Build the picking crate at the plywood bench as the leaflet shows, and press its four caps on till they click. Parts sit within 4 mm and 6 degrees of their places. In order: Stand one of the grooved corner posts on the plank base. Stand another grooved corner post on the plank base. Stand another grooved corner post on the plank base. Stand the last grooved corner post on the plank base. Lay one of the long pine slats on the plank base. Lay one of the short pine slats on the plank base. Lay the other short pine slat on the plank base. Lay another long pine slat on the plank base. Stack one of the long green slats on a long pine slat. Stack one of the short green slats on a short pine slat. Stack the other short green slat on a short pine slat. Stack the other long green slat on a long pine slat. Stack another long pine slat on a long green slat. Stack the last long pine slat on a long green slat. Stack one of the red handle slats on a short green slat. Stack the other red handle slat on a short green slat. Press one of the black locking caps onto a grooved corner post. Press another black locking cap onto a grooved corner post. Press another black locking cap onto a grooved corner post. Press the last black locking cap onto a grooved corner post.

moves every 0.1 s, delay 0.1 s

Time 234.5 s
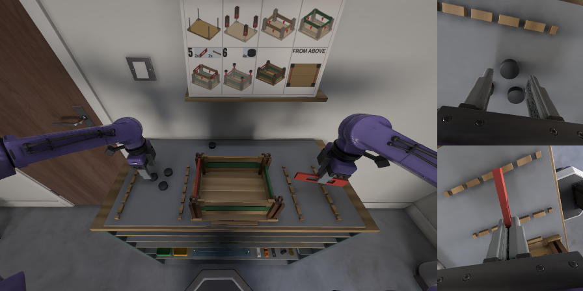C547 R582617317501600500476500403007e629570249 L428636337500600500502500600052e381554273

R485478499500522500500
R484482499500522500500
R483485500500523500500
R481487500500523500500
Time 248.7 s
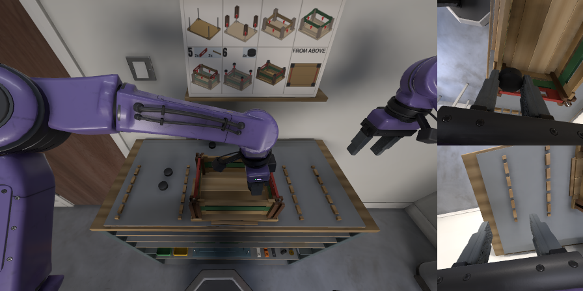C547 R603590322500600499400500501059e628563248 L528607303516599499501501600035e441529284

L543501489
L533504491
L525506493
L515510496501500499500
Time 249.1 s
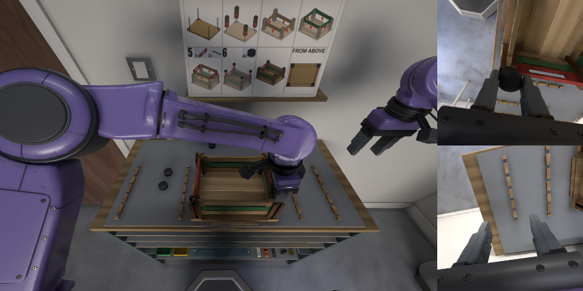C547 R603590322500600499400500501059e628563248 L541608299517599499501501600035e452531283

L508512498
L503512500
L501510500
L500506500
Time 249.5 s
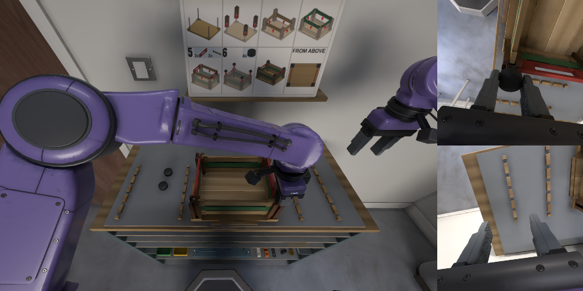C547 R603590322500600499400500500059e628563248 L543612298517598500501500600035e455532284

hold
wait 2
L500501500
L500502500
L500504500
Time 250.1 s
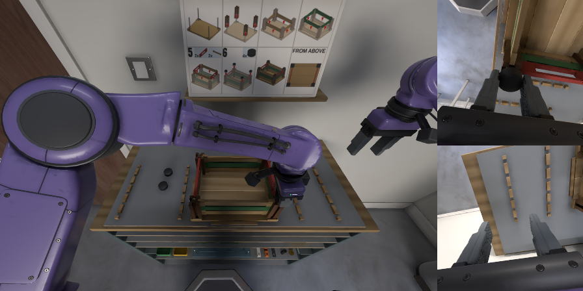C547 R603590322500600499400500501059e628563248 L543613298517598500501500600035e455533284

L500505500
L500505500
L500506500
L500506500
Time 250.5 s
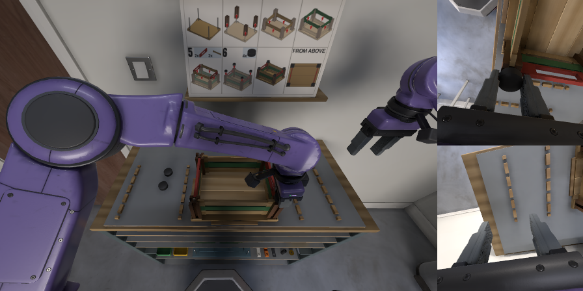C547 R603590322500600499400500501059e628563248 L543614298517598500501500600035e456533284

L500506500
L500505501
L500505501
hold
